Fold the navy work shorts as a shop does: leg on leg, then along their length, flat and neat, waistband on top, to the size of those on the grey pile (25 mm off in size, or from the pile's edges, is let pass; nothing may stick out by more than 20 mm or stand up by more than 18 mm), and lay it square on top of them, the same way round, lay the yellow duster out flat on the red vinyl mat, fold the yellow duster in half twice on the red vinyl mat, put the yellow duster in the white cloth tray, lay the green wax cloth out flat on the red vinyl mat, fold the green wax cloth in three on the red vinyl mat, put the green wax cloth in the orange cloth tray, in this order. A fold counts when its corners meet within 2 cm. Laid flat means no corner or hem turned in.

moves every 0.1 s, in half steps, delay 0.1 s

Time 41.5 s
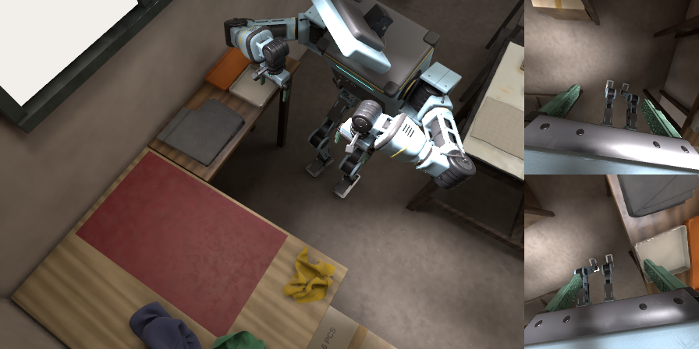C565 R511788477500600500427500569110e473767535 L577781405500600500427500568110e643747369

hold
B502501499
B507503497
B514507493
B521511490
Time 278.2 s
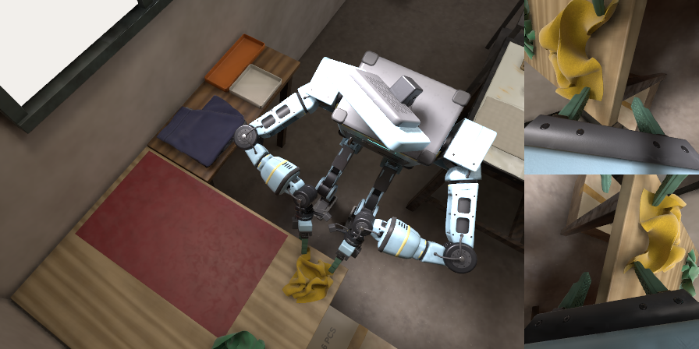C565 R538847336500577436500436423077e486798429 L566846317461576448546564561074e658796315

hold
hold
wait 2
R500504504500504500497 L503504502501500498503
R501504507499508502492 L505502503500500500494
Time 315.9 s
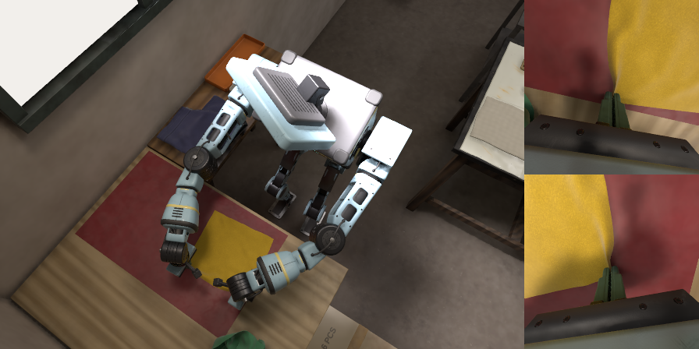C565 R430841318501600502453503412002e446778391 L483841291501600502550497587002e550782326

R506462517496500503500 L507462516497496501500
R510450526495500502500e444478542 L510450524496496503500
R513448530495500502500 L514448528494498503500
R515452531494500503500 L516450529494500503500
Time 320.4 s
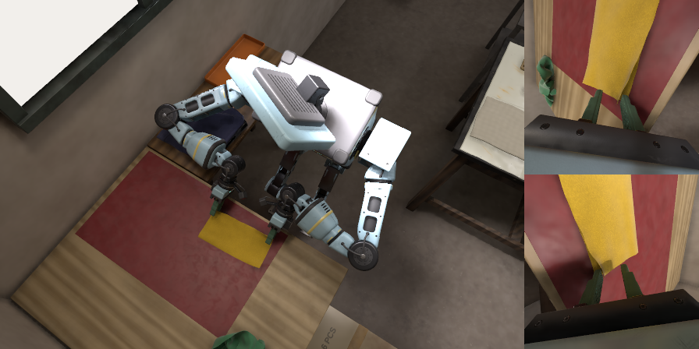C565 R453835368463577448464436432033e412787444 L506835340464575445536566566033e582797317

R503476506519504490500 L503476506517502491500
R503472502517502491500 L503472502514500492500
R500472500514500492500 L502470501511500492500e496474491
R498470499513500493500 L500470500510502494500e494460485
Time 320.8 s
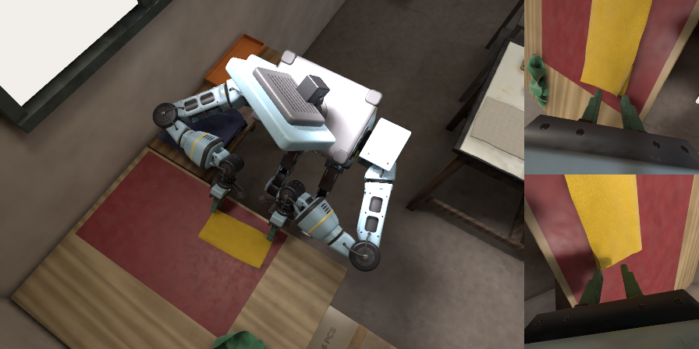C565 R454830370468585459458448425033e412782442 L507830342469583454540556573033e581795316

R499470497510502494500 L501470498507502495500e495452484
R499470497509502496500 L501470498507500495500e496450486
R499474497506500497500 L501474498506500497500e499458490
R498484499505500496500 L501484498505500498500e500470491
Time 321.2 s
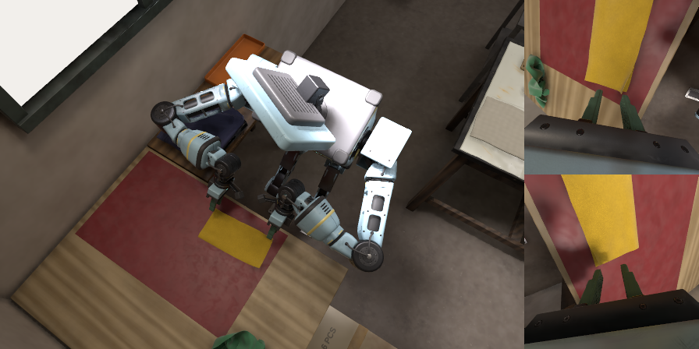C565 R453824370471590467456457421033e412778439 L507823342472587460543549576033e580785313

R498492499 L500492500
L500496500
hold
hold
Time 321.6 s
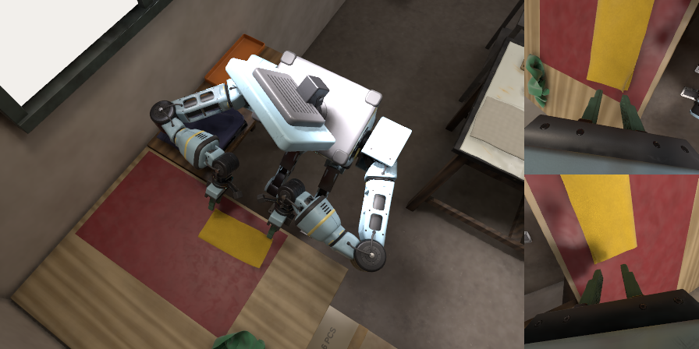C565 R453821369473591469455459421033e411777439 L507821342472588462543547577033e580781312

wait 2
L497506494504500497496
L492514489507500495486
L488522484512498491500
L486528481516498488490
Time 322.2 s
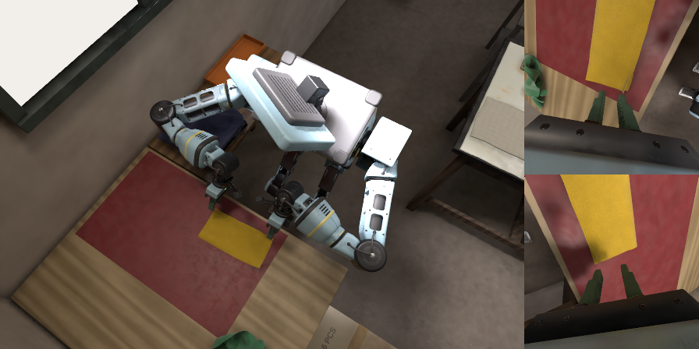C565 R453822369473591468455459421033e411777439 L507822340474590464544544578019e581782312

L485534482520498488500
L488538489521498487493
L494540499524498486500
L499542506525498484500
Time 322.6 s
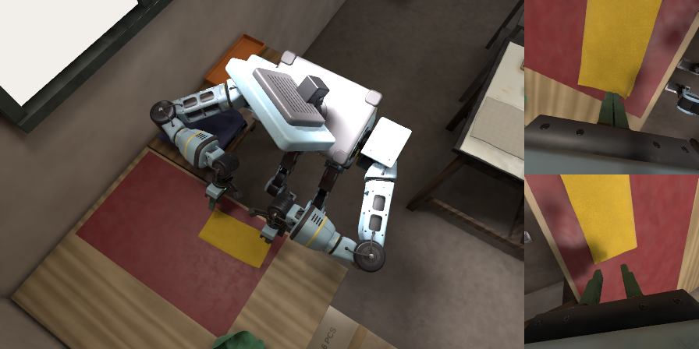C565 R453822369473591469455459421033e411777439 L504830337483596477546528584000e580785313

L505540512522500485500
L507536516516500488500
L509528517508500493500
L508520514504500497500
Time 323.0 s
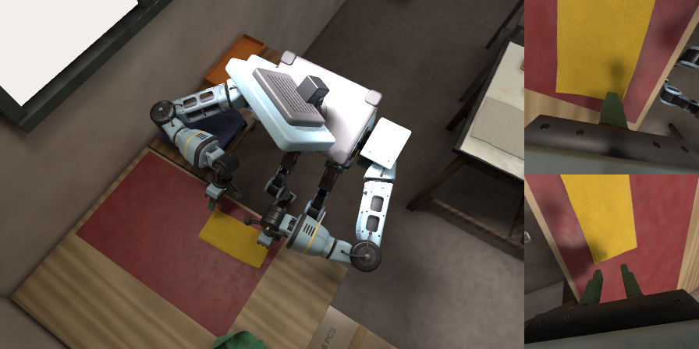C565 R453822369473591469455459421033e411777439 L504838339494600493548509588000e579789315

hold
hold
hold
L502492501
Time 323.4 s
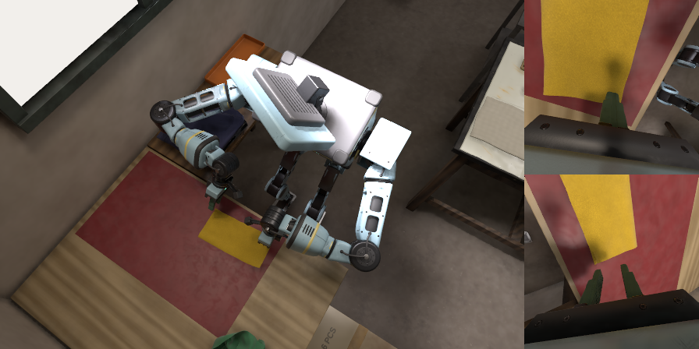C565 R453822369473591468455459421033e411777439 L505841341495600495548507588000e579791315

L502478501500502500514
L498462499499506502511e499474493
L497454498501510503525
L492452493503516504500
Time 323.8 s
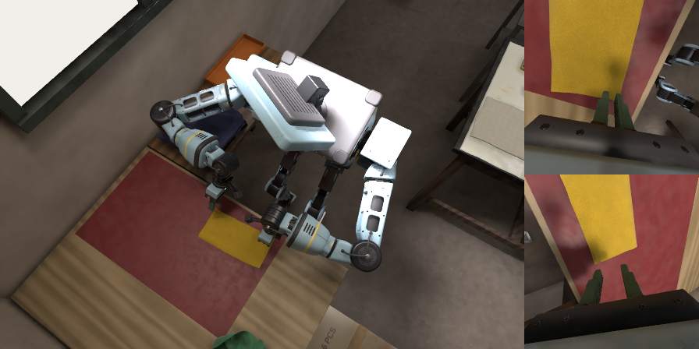C565 R453821369473591468455459421033e411777439 L505835341494600495550508586012e579788314

L491454492503520502517
L489462491502518501500
L491474492501512503500
L496486495
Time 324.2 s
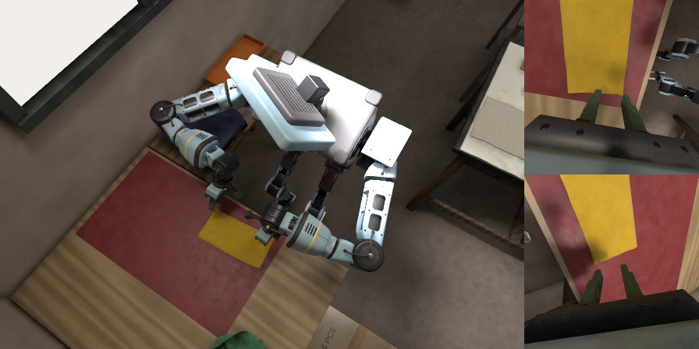C565 R453822369473591469455459421033e411777439 L503826339492600497561507579036e579783313

L498496499500502500500
hold
hold
R502500492502506497500 L491500495500504500500
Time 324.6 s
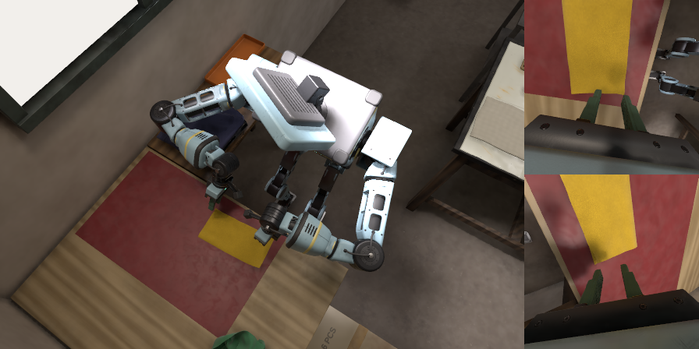C565 R453822369473591469455459421033e411777439 L503825339492600497562507578036e578782313

R505502487502512492500 L481500489503510499500
R507504479501520489500 L470500483504518497500
R508506473503526486500 L463500477503522499500
R510506469504528484500e511502467 L459500475503524499500
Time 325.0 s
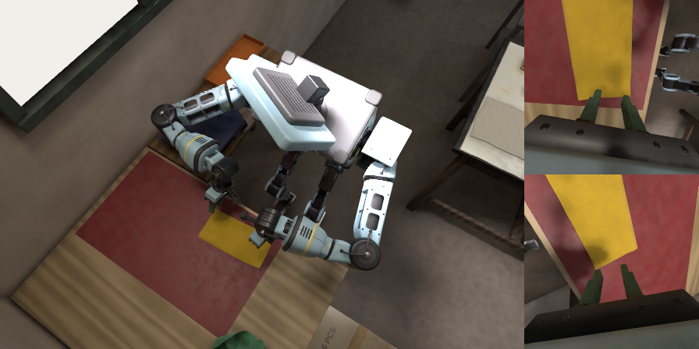C565 R454822366475593473444464426033e412777435 L498825336493600500570505571036e576781313

R510504469503526483504 L459500475504524497500
R510502469502526485500 L458500477504524497500
R509504471502528485497 L458500477503524499500
R510504469503528483500 L458500477504524500500
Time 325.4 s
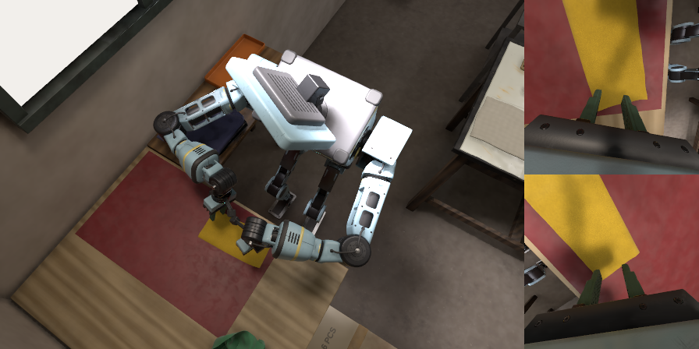C565 R457823359482596480426473439037e415779428 L489825331495600504582502557036e568780316

R510504469503528483500 L459500475503524499500
R512506470503528483500 L459500475503524499500
R512504470503526483500 L461500476503524499500
R510502469502526485500 L459500475503524499500
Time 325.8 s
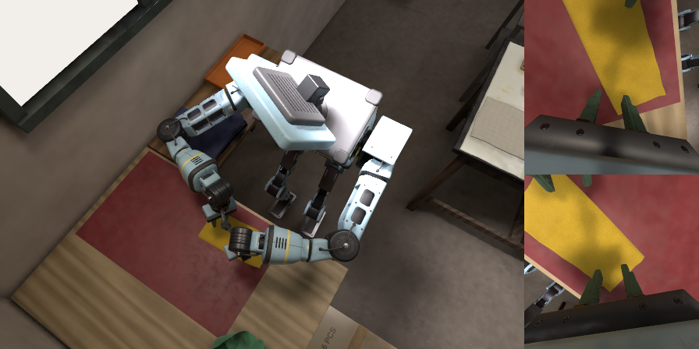C565 R459824352491598485411485456034e419781423 L480825325497600508591499541036e559778319

R510504469502528485505 L459500475503524499500
R510504469503528483500 L458500477503524499500
R510502469503526483497 L460500478503524499500
R510502474501520487500 L467498481503520499500
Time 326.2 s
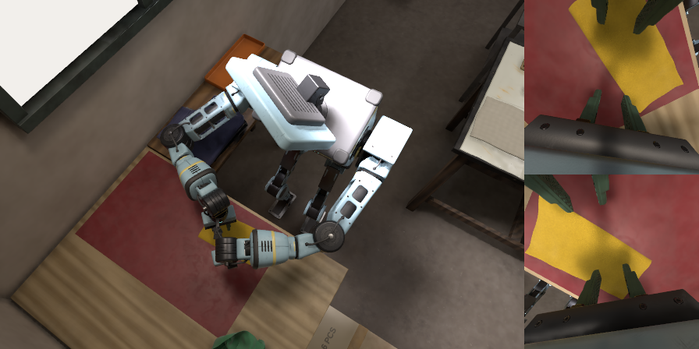C565 R462825346501599488403498475039e422783418 L471825320500599512597497524036e548775326

R507502483500514491500 L478500486501514498500
R505502491500508496500
L497500498
hold
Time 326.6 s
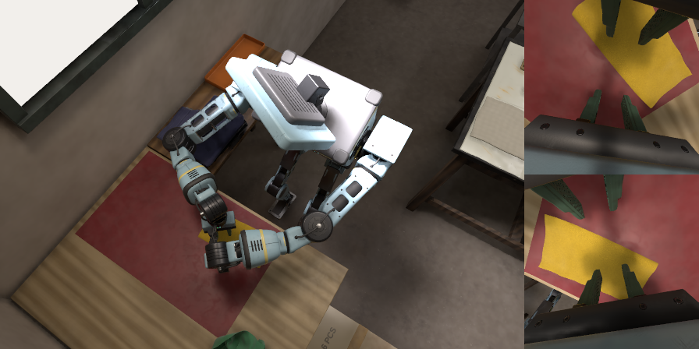C565 R463825342505599489401504485036e424785415 L467825317502599513599496515036e540772332

hold
hold
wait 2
B500502498
B500505493
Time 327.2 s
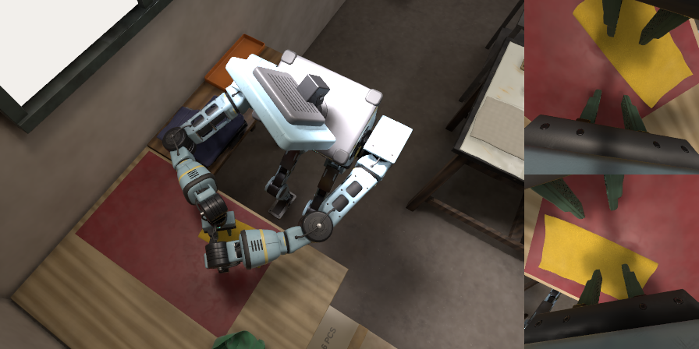C565 R463825342505599488401503484036e424785415 L467825317502599512599496515036e540772332

B501509485
B502514477
B503520469
B503524462
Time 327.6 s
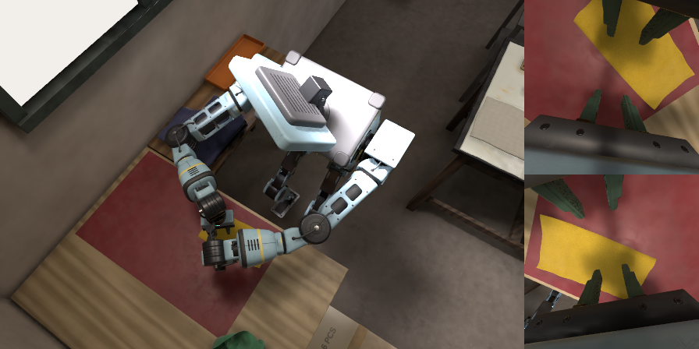C565 R461825344505599488401503490036e426785418 L464825319503599512599496510036e538772331

B504527456
B504530452
R498500499 B505533448
B505535445
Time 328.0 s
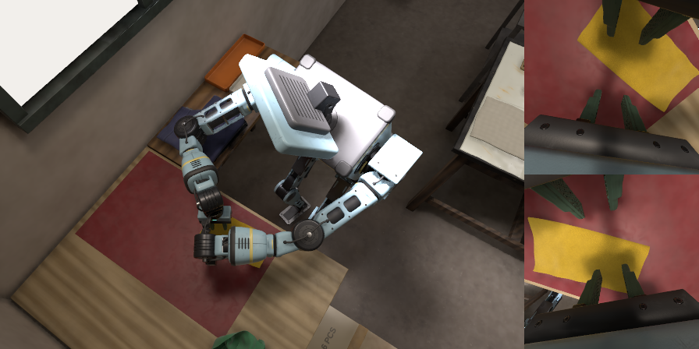C565 R458825350503599488400503504036e433785427 L457825324504599512600496496036e533772326

B506536442
B506536442
B506536442
B505535444
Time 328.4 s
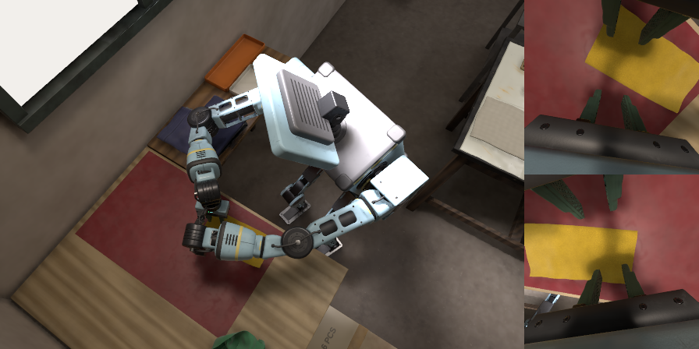C565 R455825356501599487402503521036e444785438 L450825332506599511598496479036e525772320

B505533446
B505531450
B504528455
B503524460
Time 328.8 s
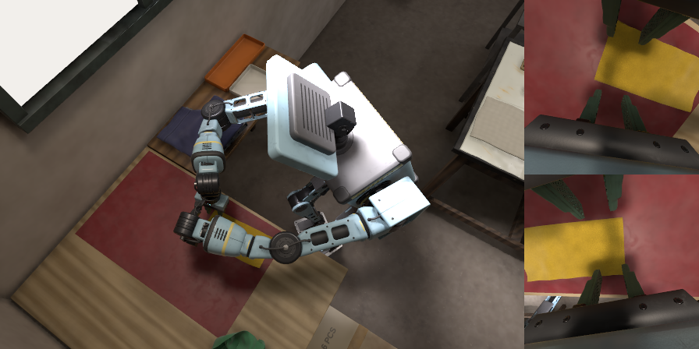C565 R454825363499599487407503536036e456785445 L445825340508599510593496463036e516772317

B503520468
B502516475
B501511483
B501506490
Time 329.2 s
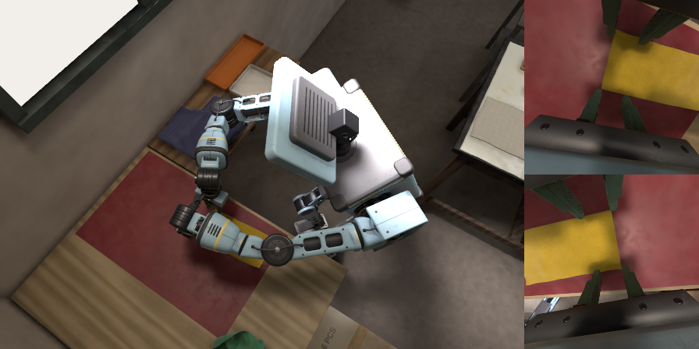C565 R453825367497599488411503545036e464785449 L442825345509599509589496455036e510772315

hold
hold
hold
hold
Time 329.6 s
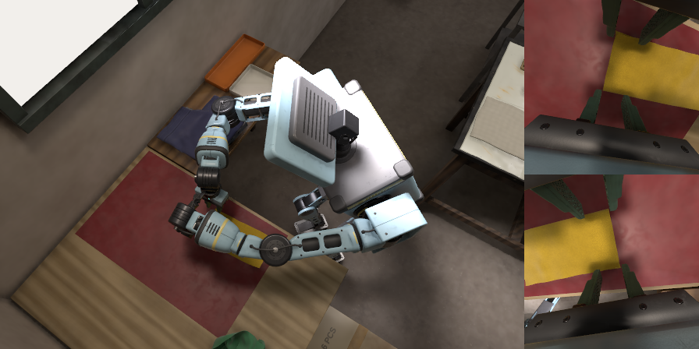C565 R453825368497599488411503546036e465785450 L442825346509599509589496454036e509772315

R500508500 L500508500
R499516502 L499518502
R499526502500502500500 L498528503500502500500
R497532501 L498532503
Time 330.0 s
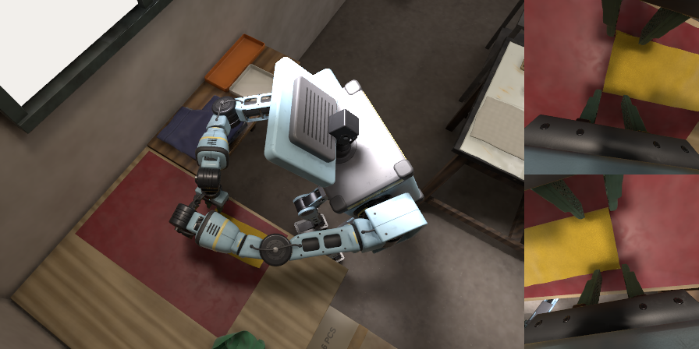C565 R453828368497599488411503546036e465785450 L441828346509599509589496454036e509773315

R497536501500502500500 L498536503500502500500
R499538502500504500500 L498538503500502500500
R502536501 L499538502
R502536501 L499536502
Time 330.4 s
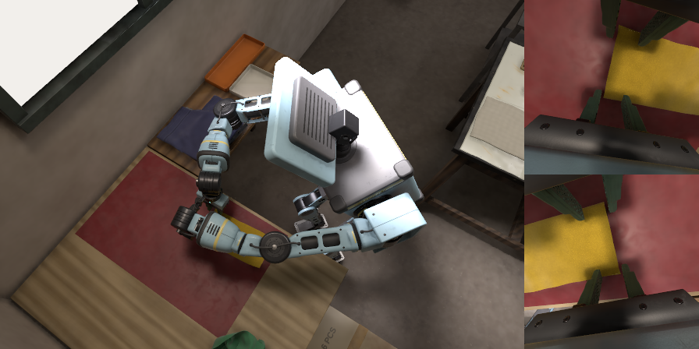C565 R453836368497599488412503548036e467789451 L441836346509599509588496452036e509777318

R500528500 L499528502
R500520500 L500522500500502500500
R500512500
hold
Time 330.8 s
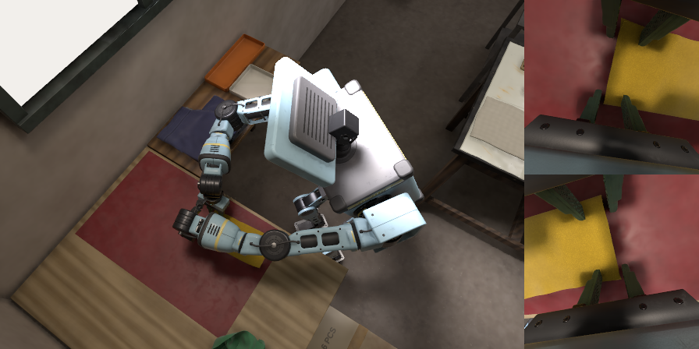C565 R453841368497599487412503548036e468792451 L441841347509599509587496451036e510779320

hold
R503506499500500500495 L501506498500500500495
R505506498500500500490 L504506497500500500490
R504506497 L507504495
R504506497501500498494 L506504494500500500494
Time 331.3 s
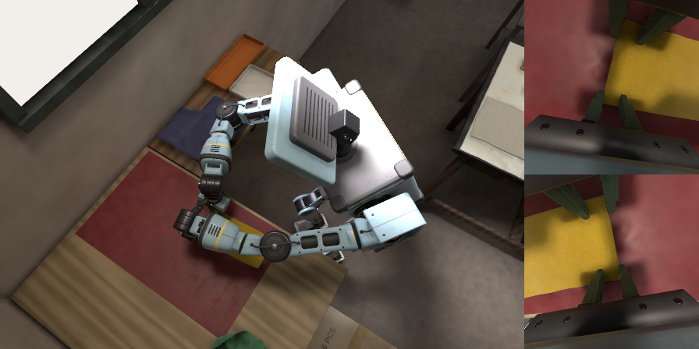C565 R454841368497599487412504548026e468792451 L441841346508599509587497451026e510780319

R505506498 L505504496
R505506498502500501494 L505504496501498498494
R506506497 L507506495
R505506498500500500495 L507506495500500500495
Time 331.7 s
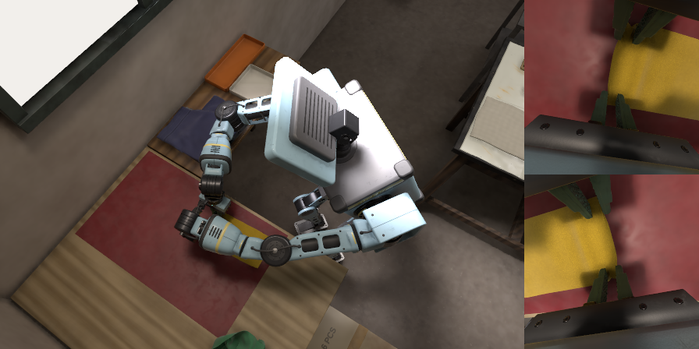C565 R454841368497599487413504548015e468793450 L442841346508599509588497452015e510780316

R506506497 L507506495
R505506498501500498497 L506506494498500499496
R508506498 L506506494
R505506498502500501495 L506506494
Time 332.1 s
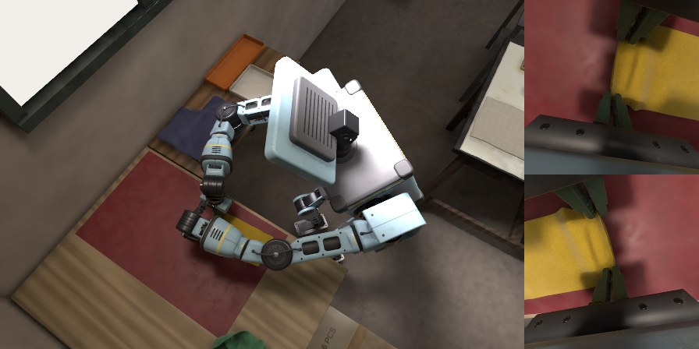C565 R455841367497599487413504548006e468793450 L444841345508599509587497452007e511781314

R506506497 L506506494
R506508497 L506508494
hold
hold
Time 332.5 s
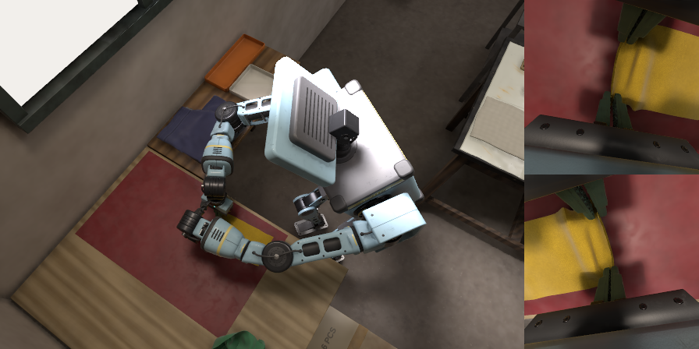C565 R456840366496599487413503549001e468793449 L444841345508599509587497451007e511782312

hold
R504502500 L503502495
R505494498 L503494495
R503484499 L503484495
R503474499 L502476497501500498495
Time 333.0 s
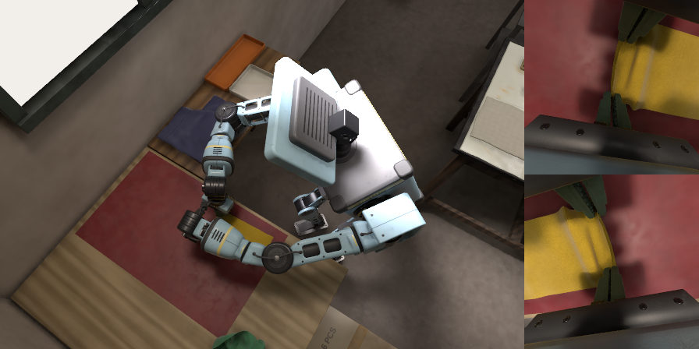C565 R457840366497599488413503549001e468793449 L445840345508599509587497452005e512781311

R503472499 L504472497
R504474497 L503472499500500500500
R504478497 L503480499
R501484498e496486500 L501486498
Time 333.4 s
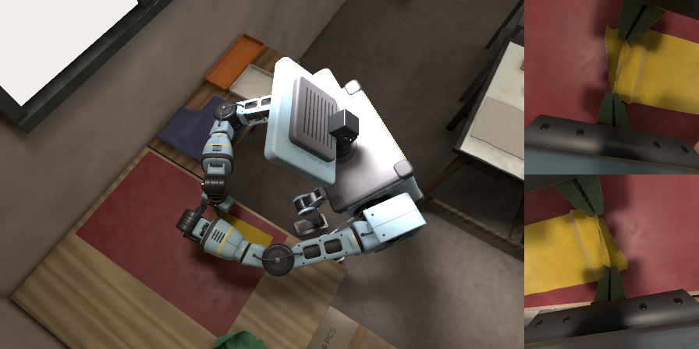C565 R457835366497599488413503549001e467791449 L445834344509599509587496451002e512779309

R500492500 L500492500
hold
hold
hold
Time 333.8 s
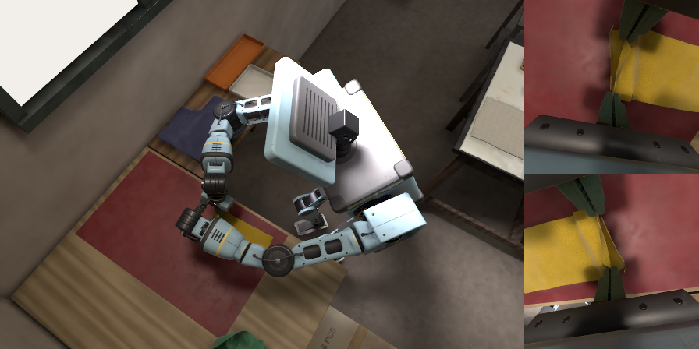C565 R458832366497599488413503549001e466789449 L446832344509599509587496452002e512778309

R494502503 L490506506
R486504508 L480510512
R485506510 L476512514
R487504507498500499520 L477512512
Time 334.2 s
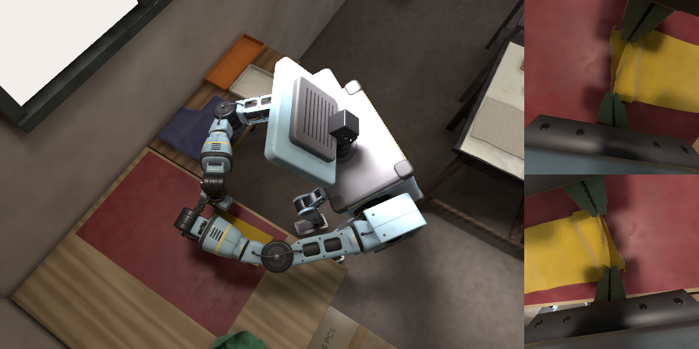C565 R456833367497599488413503549001e466789449 L443834345509599509587496451002e511778313

R491502504 L487508507
R494502503500500500530
R496502503
R496502503
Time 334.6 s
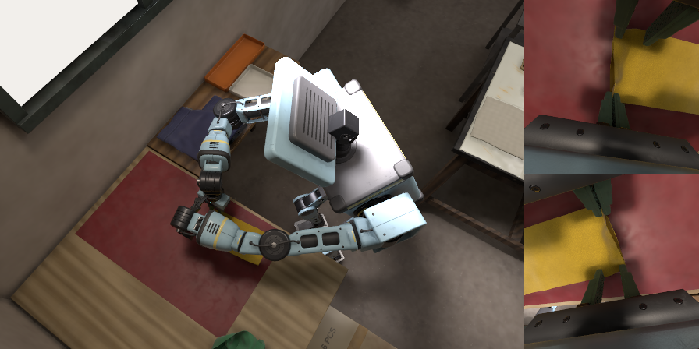C565 R454833368497599487413504548036e467789450 L440835347509599509587496452002e509777320

L500500500
hold
hold
R493500501502500501512
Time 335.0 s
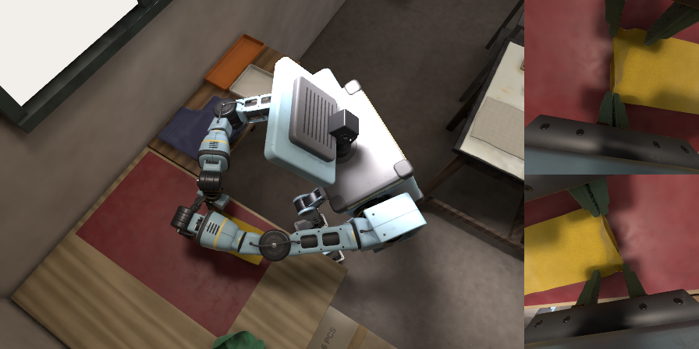C565 R454833368497599487413504549039e467789451 L440835347509599509587496452002e509777320

R486502504503500504500
R492512502
R498526499
R501532498
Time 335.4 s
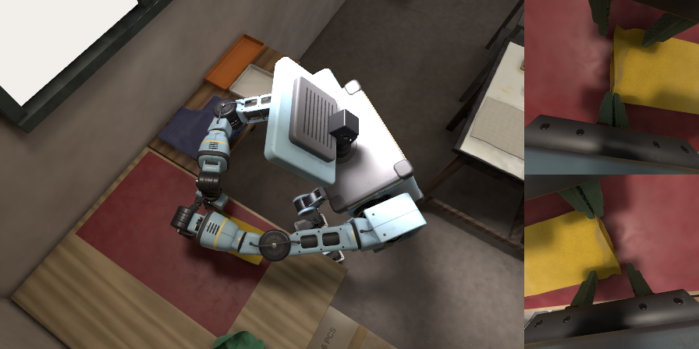C565 R452835369495599488413502549051e467789451 L440835347509599509587496452002e509777320

R500530500
R500518500
R502506501
hold
